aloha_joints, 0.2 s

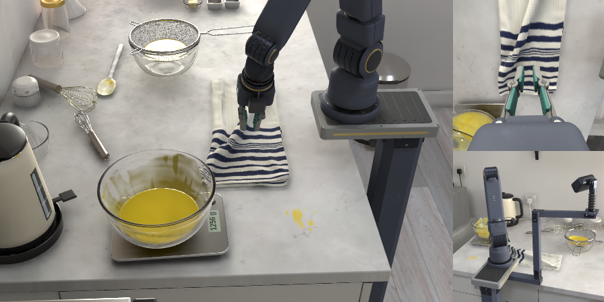R joints -37 7 -7 140 -24 43 138, 339 59 99, 5 -31 -95, -100 -3 -4, 16. Camera 441 1156 879, -4 -79 -62, -100 4 0
[-0.654, 0.114, -0.123, 2.438, -0.419, 0.753, 2.411, 0.17]

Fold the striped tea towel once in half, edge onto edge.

[-0.808, 0.205, -0.027, 2.400, -0.410, 0.871, 2.660, 0.17]
